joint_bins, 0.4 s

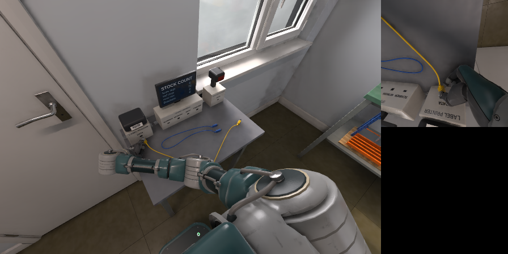R joints 33 4 -56 75 -15 -97 -86, 578 -64 43, 69 -71 -14, -10 10 -99, 0, tips 15 36 124, 16 58 125, 6 45 63, -10 43 56, -22 42 51. Torso joints 719. Base. Head -33 52. Camera 117 -42 673, 52 -34 -79, -55 -84 0

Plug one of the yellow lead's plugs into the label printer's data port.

128 128 128 127 129 130 127 0 128 122 130 127 134 131 128 128 128 128 128 128 128 128 128 128 128 128 128 128 128
